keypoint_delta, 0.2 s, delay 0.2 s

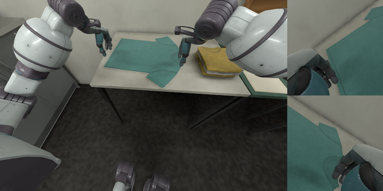R 215 338 468, 1 100 -1, 18 0 98, 48, tips 21 23 153, 30 92 154, 5 92 154. L -228 338 556, 0 100 0, -19 0 -98, 48, tips 22 -24 153, 30 -92 154, 6 -93 154. Base. Head 17 57. Camera 411, 0 84 55, 100 0 0

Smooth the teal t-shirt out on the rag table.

R497510509500499497500499506t500499500i500501500m501501500 L517505502500501494499501504t500501500i500499500m500500500 B500500500
